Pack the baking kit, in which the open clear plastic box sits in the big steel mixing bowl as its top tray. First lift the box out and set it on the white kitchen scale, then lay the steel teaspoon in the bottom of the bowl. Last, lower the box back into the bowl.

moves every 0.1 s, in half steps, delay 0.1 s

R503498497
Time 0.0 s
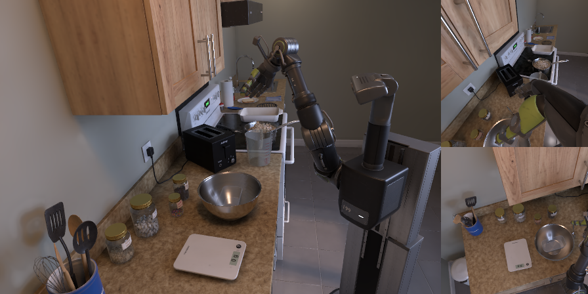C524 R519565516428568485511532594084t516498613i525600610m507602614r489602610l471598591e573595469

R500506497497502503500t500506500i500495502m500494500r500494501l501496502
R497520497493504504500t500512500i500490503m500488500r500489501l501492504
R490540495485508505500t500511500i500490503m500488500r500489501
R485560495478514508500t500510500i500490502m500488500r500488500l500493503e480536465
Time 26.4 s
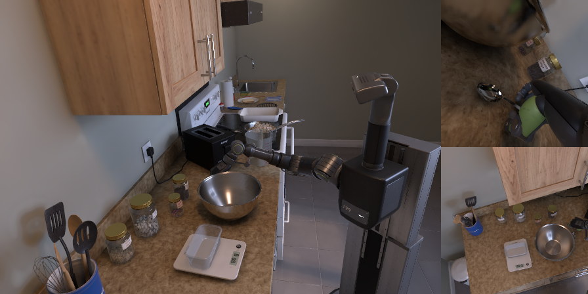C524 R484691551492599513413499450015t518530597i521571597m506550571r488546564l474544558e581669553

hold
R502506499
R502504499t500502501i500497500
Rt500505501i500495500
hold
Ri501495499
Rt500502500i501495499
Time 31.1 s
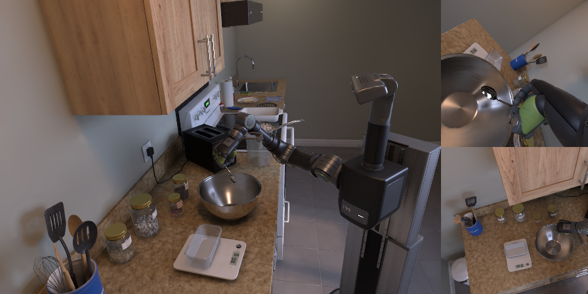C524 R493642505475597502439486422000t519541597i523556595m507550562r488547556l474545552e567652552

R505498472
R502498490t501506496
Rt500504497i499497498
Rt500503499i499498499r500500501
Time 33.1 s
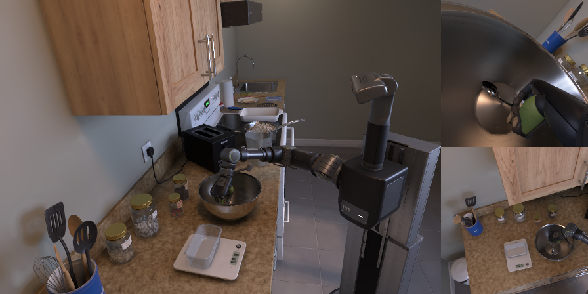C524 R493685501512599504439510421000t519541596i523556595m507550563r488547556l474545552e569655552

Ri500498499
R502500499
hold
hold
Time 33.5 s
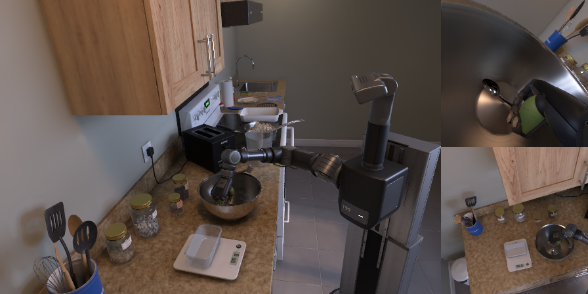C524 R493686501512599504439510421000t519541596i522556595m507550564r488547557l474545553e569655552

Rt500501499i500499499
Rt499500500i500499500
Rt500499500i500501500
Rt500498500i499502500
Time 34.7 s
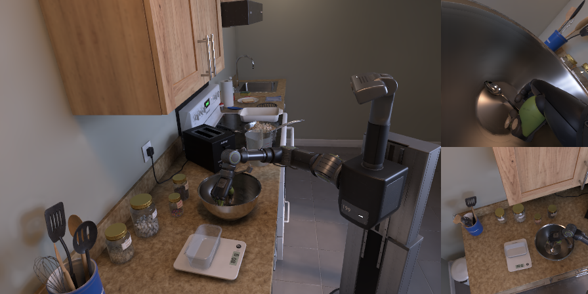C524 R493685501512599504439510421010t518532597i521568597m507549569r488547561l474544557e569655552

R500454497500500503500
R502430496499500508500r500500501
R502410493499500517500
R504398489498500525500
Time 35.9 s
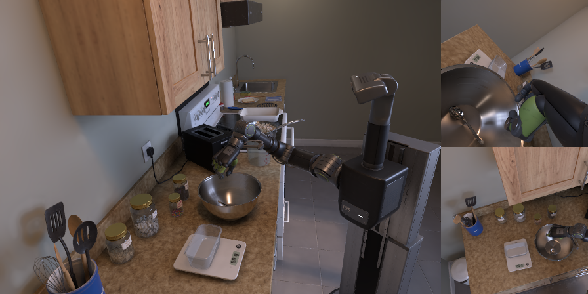C524 R493647498475597500440484421013t519531597i520570598m507549571r488546563l474544558e568653552

hold
R502500499
hold
hold
R502500499
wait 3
Rt500499501i500501501m500500501
Rt499495506i500507508m499501510r500498505l500500501
Rt498485514i501518513m499507528r499499524l501498511
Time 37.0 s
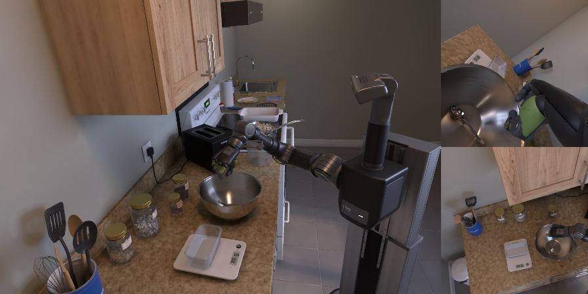C524 R492647498475597500440485421013t519531598i520571599m507549571r488546563l474544558e568653552

Rt498476515i503524510m499530540r499518544l499509531
Rt499476510i504522503m501552532r499545543l496535536
Rt500482503i504513499m501544516r501551524l495551523
Rt500490500m501524502r501538504
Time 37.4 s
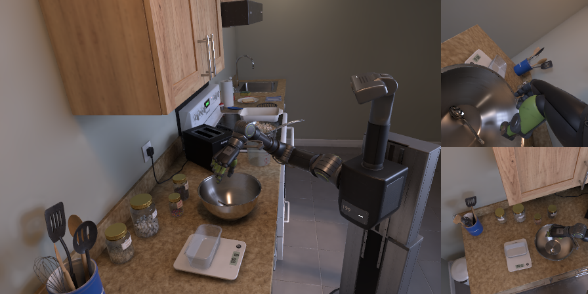C524 R492647498475597500440485421060t516509613i522595611m506575612r487560607l473551588e568653552

Rt500494500m500509499r501518497l500521496
Rr501510497l501510495
R498498491499502498500t500507500i500495502m500494500r501495500l502495502
R492498478497508497500t500512500i500490503m500488500r500488500l501490504
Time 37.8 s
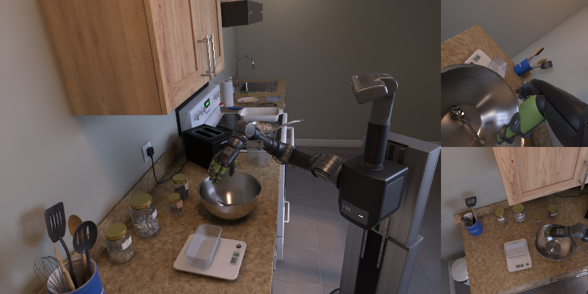C524 R492647498475597500440485421084t516498614i525601609m506601614r488600611l471593593e567653552

R482498460492516494500i500490503m500488500r500487500
R472498440485524489500t500509499i500491502m500488500r500490499l501490503
R464496428483528486500t500509500i500490502m500488500r500489500l501489502
R463496424481532484500t500510500i500489501m500488500r500487500l500496501
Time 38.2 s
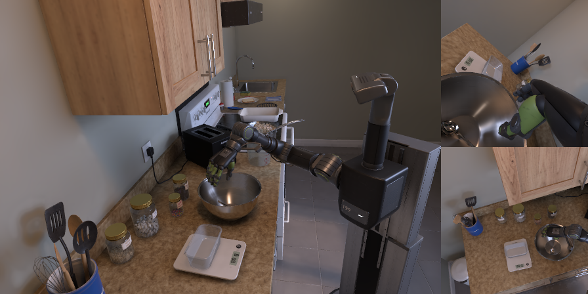C524 R488647489481598495430483431060t517512613i525589613m506586614r489584611l472580598e562646550

R463496424481532484500t500510500i500490501m500488500r500493500l500496501
R464496425483532486500t500510500i500491501m500495500r500495500l500498500
R464496425481532487500t500509500i500492500m500495500r500497500
R464496425481532487500t500503499i500501500m500498500
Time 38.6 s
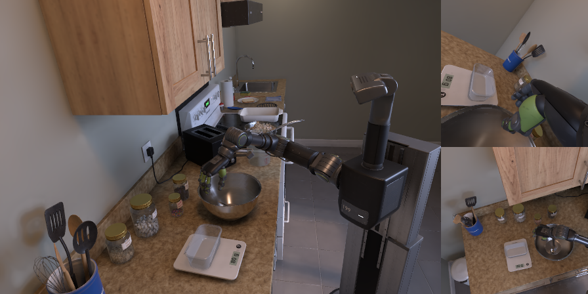C524 R480646473491599486414485451036t516523614i525577614m506574614r489574611l472574599e555635542

R466496427480532486500t500507498i500499500m500496499
R466496427480532486500t500501500i500499500m501500500
R466500427480532486500t500504500i500494500m500499500
R467506428483532486500t500506499i500493500m500499500
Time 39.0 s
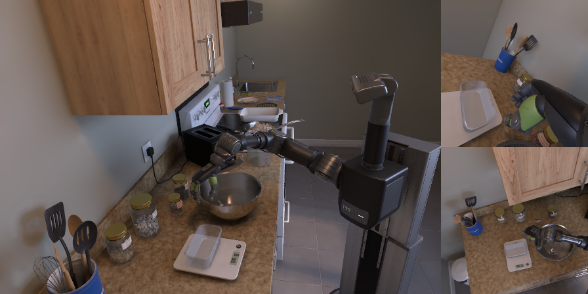C524 R473646458497597475404490473028t516528613i525573614m507571614r489572611l472574599e548626531

R468514432481534484500t500500501i500499500m500501500l500502500
R472524440481534484500m500501500l500498501
R474536446481532487500t500497501
R477546452481532487500i500502500l500498500
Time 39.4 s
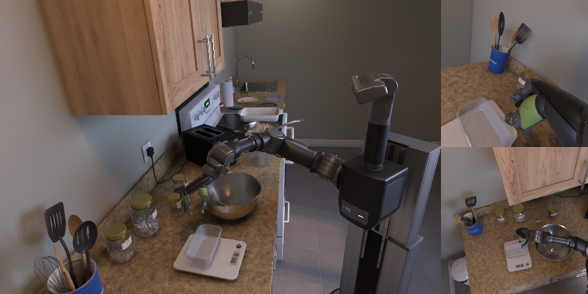C524 R467649445501593464400499494025t516530613i525570614m506572614r489572611l472575599e545622522

R483546462484528488500
R491538474488520492500l500501500e488514476
R495524485493512495500l501500500
R499508496496506498500
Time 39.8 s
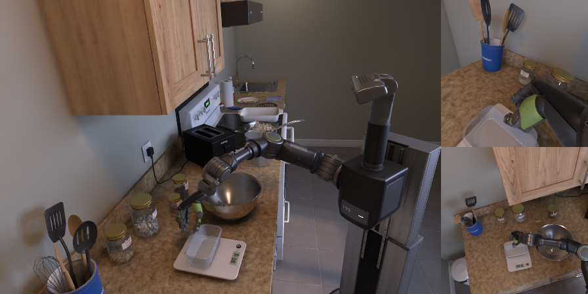C524 R463659437501588453401508514026t516529614i524569614m506572614r489572611l472573599e541623513

Rl500501500
Rl500501500
hold
hold
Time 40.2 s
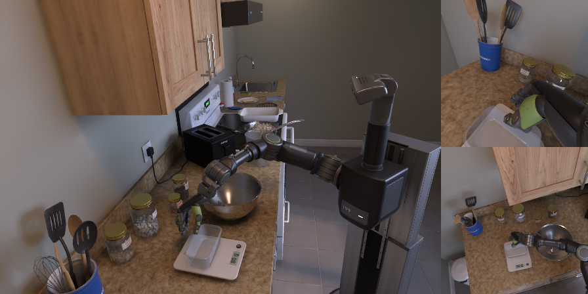C524 R462659436500588452402509515026t516529614i524569614m506572614r489572611l473573599e541623513

hold
hold
R504496499
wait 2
R503498500
hold
R503500500
R504510499
R504522499500502500500
R502540499
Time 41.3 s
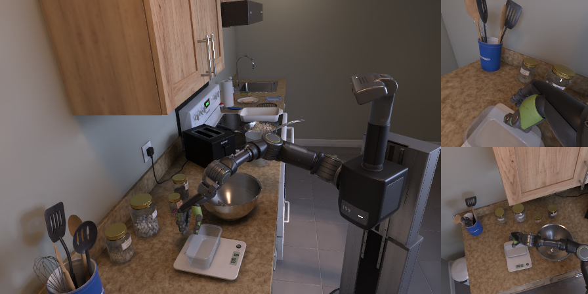C524 R463661436500588452402509515026t516529614i524569614m506572614r489572611l473573599e541624514

R502554499500502500500
R502554499
R503542497t500504500i500496500m500498500r500498500l500498500
R504528499t500506500m500495500r500495500l500495500
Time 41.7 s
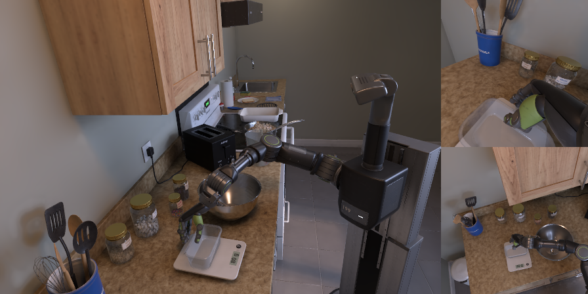C524 R462671436500588452402509517026t516529614i524569614m506572614r489572611l473573599e540626514

R504514499l500496500
Rt500504500m500495500r500495500l500499500
Rt500503499m500499500l500497500
Rt501510496i500496499m500498499
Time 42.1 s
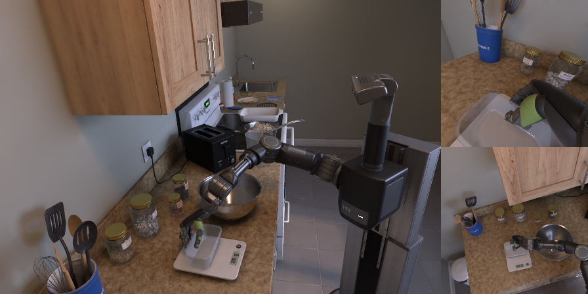C524 R463674436500588452402509517016t517534614i524566613m506567614r489567611l472569599e540627514

Rt500501499i500502500m501500500l500501500
Rt500506499i500499500m500498500l500499500
Rt499498502m500497501r500495500l500501500
R503498500t499500501i500499500m500496500
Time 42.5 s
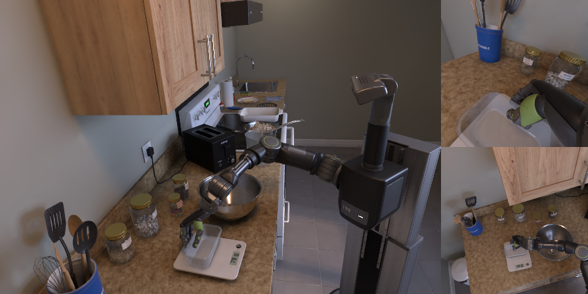C524 R463674436500588452402509517010t517540612i524565613m507565614r489565611l472568599e540627514

Rt500501501i500497499m500495500r500495500
Rt500503500i500496499m500495500r500495500
Rt500504500i501495499m500495500r500495500
Rt500499500i501500500m500495500r500495500
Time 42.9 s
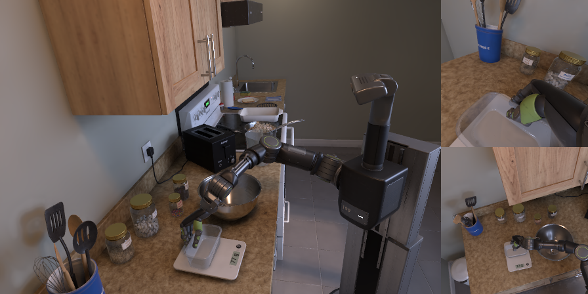C524 R463674436500588452402509517004t516539613i524560612m507560615r489559611l472568599e540627514

Rt501504499i500498500m500499500r500495500l500498500
Rt502514494i499494498m499498498l500493500
Rt503523489i498489496m499496497l500488499
Rt503524488i498488496m499495497
